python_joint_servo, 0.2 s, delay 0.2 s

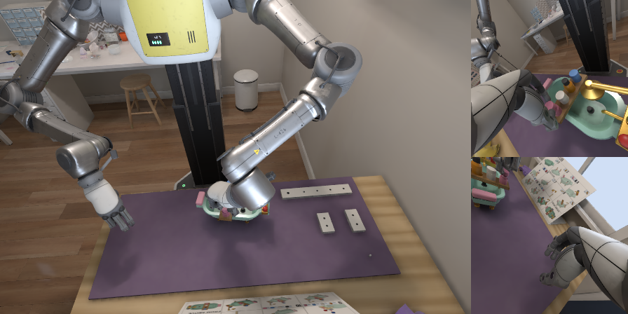R joints 24 53 -60 115 24 -48 38, 536 -195 120, 0 0 -100, 82 57 0, 39, tips 14 23 134, 26 78 135, 7 79 135, -11 44 71. L joints 60 43 -78 90 113 -64 -86, 539 123 138, -2 -3 -100, 65 76 -3, 9, tips 17 -33 122, 18 -69 124, 7 -48 69, -11 -46 62. Torso joints 895. Base. Camera 947 163 780, -69 1 -72, 6 100 -5
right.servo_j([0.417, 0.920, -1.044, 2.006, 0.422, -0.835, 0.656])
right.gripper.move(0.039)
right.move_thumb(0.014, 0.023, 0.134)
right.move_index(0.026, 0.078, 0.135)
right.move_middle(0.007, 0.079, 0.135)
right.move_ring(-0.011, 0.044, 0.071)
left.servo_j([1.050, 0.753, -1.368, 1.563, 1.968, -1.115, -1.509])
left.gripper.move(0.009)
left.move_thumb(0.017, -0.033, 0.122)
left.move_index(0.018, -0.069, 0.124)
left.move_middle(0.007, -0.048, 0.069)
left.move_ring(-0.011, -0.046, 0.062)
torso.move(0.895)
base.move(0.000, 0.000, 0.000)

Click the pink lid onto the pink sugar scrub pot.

right.move_ring(-0.011, 0.043, 0.070)
left.servo_j([1.046, 0.747, -1.368, 1.554, 1.967, -1.116, -1.512])
left.gripper.move(0.000)
left.move_thumb(0.017, -0.038, 0.121)
left.move_index(0.019, -0.064, 0.122)
left.move_ring(-0.011, -0.045, 0.062)
